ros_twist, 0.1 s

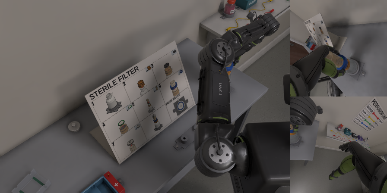R 520 -245 1111, 0 1 -100, 97 25 0, 96, tips 15 -12 123, 21 106 124, 4 106 125, -13 107 122, -28 104 102. L 535 48 954, 0 0 -100, 9 -100 0, 53, tips 16 -16 124, 21 -84 125, 4 -83 125, -13 -78 121, -28 -79 110. Base. Camera -332 417 1792, 64 -2 -76, -4 -100 0

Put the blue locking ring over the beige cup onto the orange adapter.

right_twist: {linear: {x: 0.000, y: 0.000, z: 0.000}, angular: {x: 0.00, y: 0.00, z: 0.00}}
right_gripper: {position: 0.096}
right_thumb: {thumb_x: 0.000, thumb_y: 0.000, thumb_z: 0.000}
right_index: {index_x: 0.000, index_y: 0.000, index_z: 0.000}
right_middle: {middle_x: 0.000, middle_y: 0.000, middle_z: 0.000}
right_ring: {ring_x: 0.000, ring_y: 0.000, ring_z: 0.000}
right_little: {little_x: 0.000, little_y: 0.000, little_z: 0.000}
left_twist: {linear: {x: 0.003, y: 0.001, z: -0.004}, angular: {x: 0.00, y: 0.00, z: 0.00}}
left_gripper: {position: 0.038}
left_thumb: {thumb_x: 0.000, thumb_y: 0.000, thumb_z: 0.000}
left_index: {index_x: 0.000, index_y: 0.000, index_z: 0.000}
left_middle: {middle_x: 0.000, middle_y: 0.000, middle_z: 0.000}
left_ring: {ring_x: 0.000, ring_y: 0.000, ring_z: 0.000}
left_little: {little_x: 0.000, little_y: 0.000, little_z: 0.000}
cmd_vel: {linear: {x: 0.000, y: 0.000}, angular: {z: 0.00}}
